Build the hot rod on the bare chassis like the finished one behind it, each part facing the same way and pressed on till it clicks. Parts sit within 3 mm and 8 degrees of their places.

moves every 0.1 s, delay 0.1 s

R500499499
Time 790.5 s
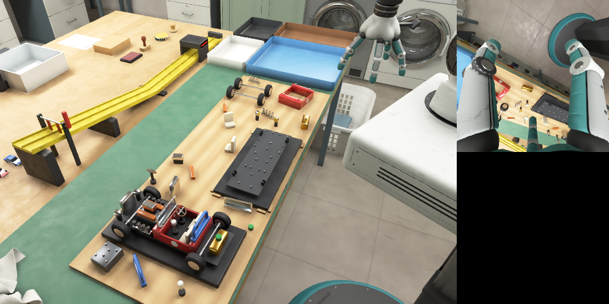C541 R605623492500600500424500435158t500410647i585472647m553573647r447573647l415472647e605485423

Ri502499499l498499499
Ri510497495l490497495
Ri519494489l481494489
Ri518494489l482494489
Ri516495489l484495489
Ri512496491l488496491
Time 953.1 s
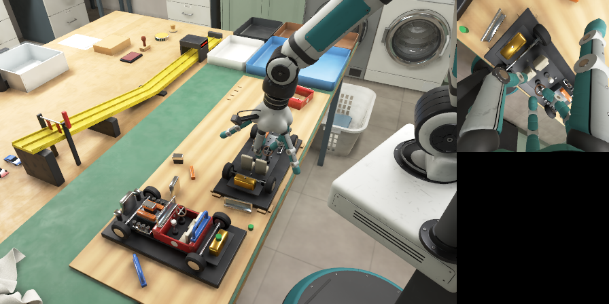C541 R524652436490599507558501581045t500469646i608465633m518524646r482524646l391465632e596518401

R524499557497526500500t500488500m507510500r493510500l498499498
R524500557497526500500t500488500m507510500r493510500
R524501556497526499500t500489500m507510500r493510500
R524501556498526499500t500489500i504499497m507510500r493510500
R524500557499527499500t500489500m507510500r493509500
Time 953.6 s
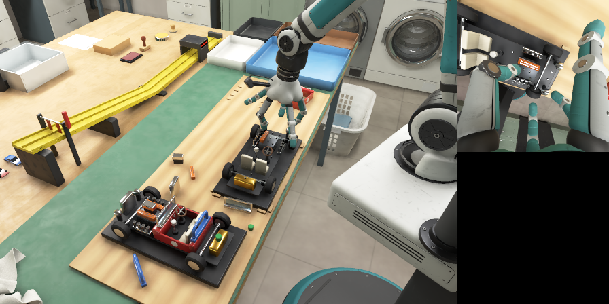C541 R536651466492600503589506544080t500451646i608465634m528538647r472539646l388463630e593520412

R523500557498527499500t500489500m507510500r493509500
R523500556498526499500t500489500i503499497m507510500r493510500
R523501556499526498500t500489500m507509500r493510500
R523500556499526498500t500489500m507509500r493510500
R523499555499526499500t500492500m506508500r494507500
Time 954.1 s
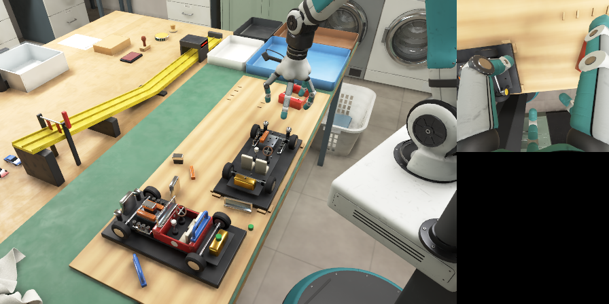C541 R548652497495600502600505496116t500433647i612464630m538553647r462553647l388463629e590526429

R523498555499526499500
R523499555499526498500r498502500
R522502553499525498500
R520510547500522498500
R517518538500518499500
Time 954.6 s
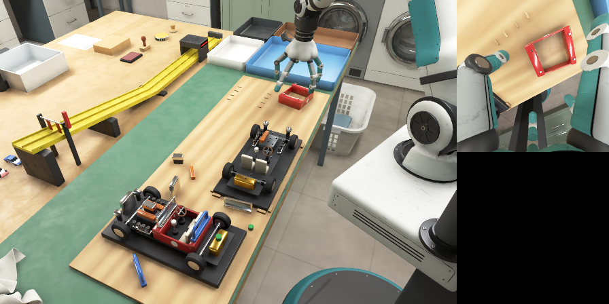C541 R559652524498600500589502454130t500427647i613463629m543559647r457559647l388463629e590534444

R510523522500511499500
R504524509
R501518501501501500500
R500509499
R500503499501500500500
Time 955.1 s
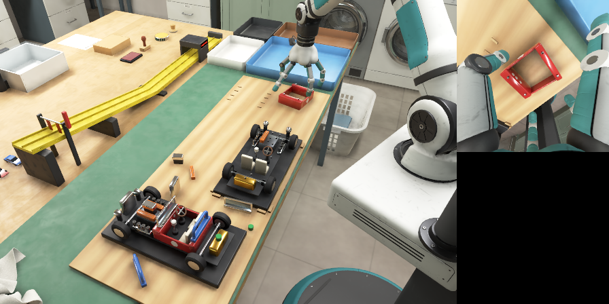C541 R564663535500600499579500438130t500427647i613463629m543559647r457559647l388463629e590543455

hold
hold
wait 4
R500499498
hold
hold
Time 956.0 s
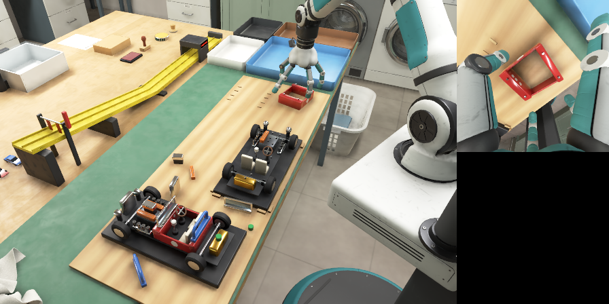C541 R563664535500600500579500438130t500427647i613463629m543559647r457559647l388463629e589544455

hold
R501505500t500505500m498498500r502498500
R501512500t500507500m497497500r503497500
R500517500m497497500r503497500
R500518499t500502500m498496500r503496500
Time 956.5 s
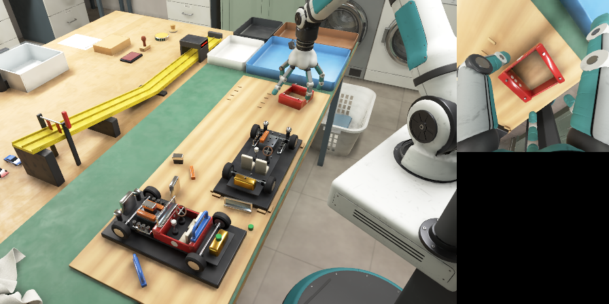C541 R563668535500600500579500438123t500432647i613463629m541557647r459557647l388463629e589546457

R500516499m498496500r503496500
R501512499m498496500r503496500
R501508499t500502500m497496500r503496500
R501504499t500503500m497496500r503496500
Rt500504500m497496500r503496500
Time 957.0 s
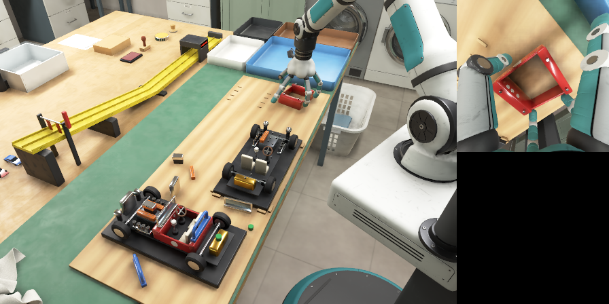C541 R563675535500600500579500438113t500434647i613463629m538552647r463551647l388463629e588549459

Rt500503500m497496500r503496500
Rt500503500m497496500r503496500
Rt500503500m497496500r503496500
Rt500503500m497496500r503496500
Rt500504500m497496500r503496500
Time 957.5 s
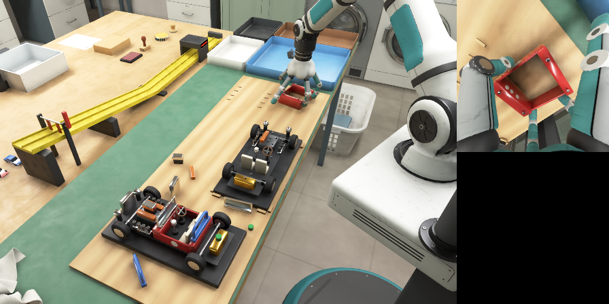C541 R563675535500600500579500438100t500439647i613463629m534546647r467546647l388463629e588549459

Rt500499500m497496500r499500500
Rt500504500m498497500r502497500
Rt500514499i496501504m494491499r507490499l504501504
Rt500523497i494502505m490486497r512484497l506502505
Rt500525496i494502505m488483496r512483496l506502505
Rt500526495i494502505m487481495r512481495l506502505
Ri494502505l506502505
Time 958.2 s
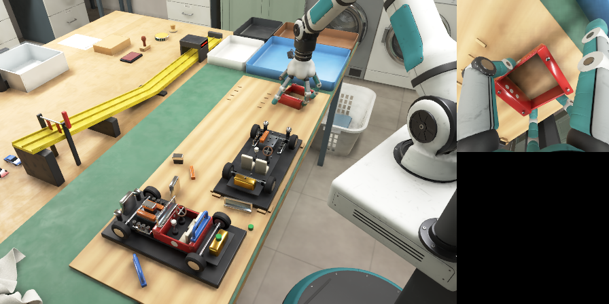C541 R563675535500600500579500438095t500442647i607465634m531544647r469544647l393465634e588549459

Ri494502505m488481495l506502505
Ri494502504l506502504
Ri495502503m489481496r511481496l505502503
hold
Ri504499497l496499497
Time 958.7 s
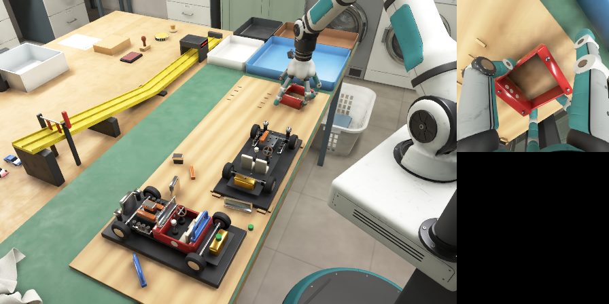C541 R563675535500600500579500438094t500442647i598468641m531544647r469544647l402468641e588549459

Ri505498496l494498496
Ri506498495l494498495
Ri506498495l495498496
Ri507498494l495499496
Ri507497494l494498495
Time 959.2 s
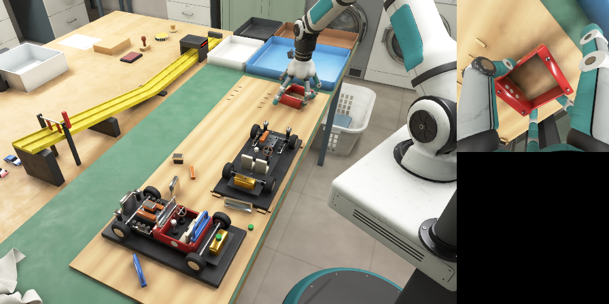C541 R563675535500600500579500438094t500442647i605466635m531544647r469544647l395466636e588549459

Ri506498495l495498495
Rl495498495
hold
hold
R500493500
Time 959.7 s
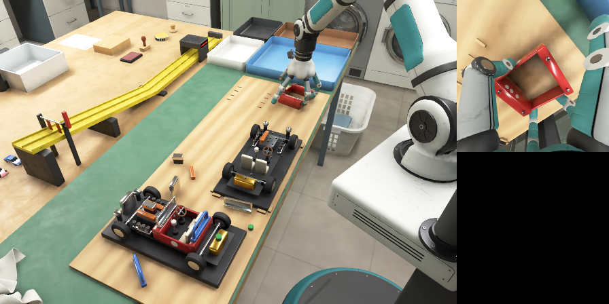C541 R563675535500600500579500438094t500442647i612464630m531544647r469544647l389464630e588549459

R500485500500499500500
R500475499
R500467496500497500500
R497459491500492500500
R494456485500486500500
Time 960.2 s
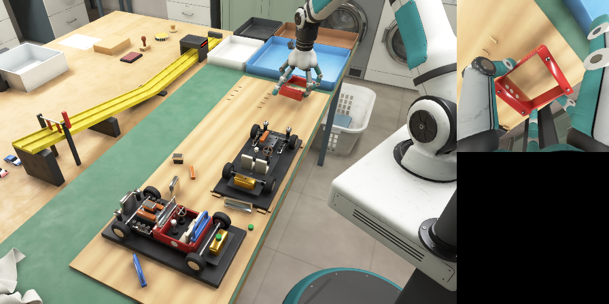C541 R563661534500600500583500444094t500442647i612464630m531544647r469544647l388464629e590542453

R489461475500476500500
R484470465500466500500
R481482459499460500500
R480493457499457500500
R480498456499457500500
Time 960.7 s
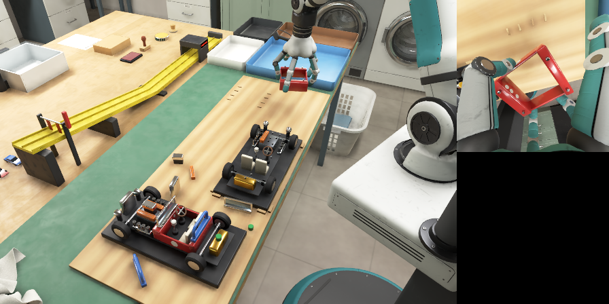C541 R554648515500600500600500504094t500442647i612464630m531543647r470544647l388464629e590530437

R480499456500457500500
R480499456500457500500
R480499456499457500500
R480499457499457500500
R480499457499456500500
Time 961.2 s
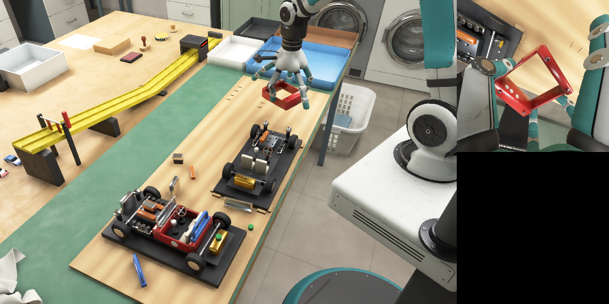C541 R544648494500600500572500570094t500442647i612464630m531543647r470544647l388464629e589525426

R480499457499456500500
R480499456499457501500
R480499456499457501500
R481499456499457500500
R481499457499457500500
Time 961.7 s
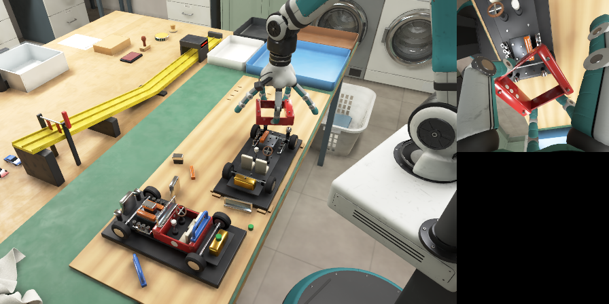C541 R531648467501600500489500599094t500442647i612464630m530543647r470544647l388464629e589521413

R481499457499457500500
R481499457499458501500
R481499458499459501500
R483499464499463500500
R487500470499470500500
